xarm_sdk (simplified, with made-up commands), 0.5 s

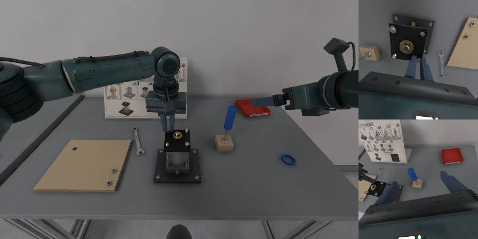R 484 -257 279, 77 28 -57, 34 -94 0, 110. L 500 35 163, 0 0 -100, 9 100 0, 12. Base. Head 0 38. Camera 116 0 495, 79 0 -62, 0 -100 0
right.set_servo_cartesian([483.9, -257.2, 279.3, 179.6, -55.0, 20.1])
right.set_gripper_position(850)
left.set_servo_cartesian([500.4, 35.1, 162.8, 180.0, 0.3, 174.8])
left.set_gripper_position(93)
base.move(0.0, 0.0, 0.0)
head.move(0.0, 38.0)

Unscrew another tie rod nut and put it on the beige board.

right.set_servo_cartesian([483.4, -257.3, 279.6, 179.6, -55.1, 20.1])
left.set_servo_cartesian([498.4, 34.7, 162.9, 179.8, -0.1, 241.8])
left.set_gripper_position(1)
base.move(0.1, 0.0, 0.0)
head.move(0.1, 37.9)
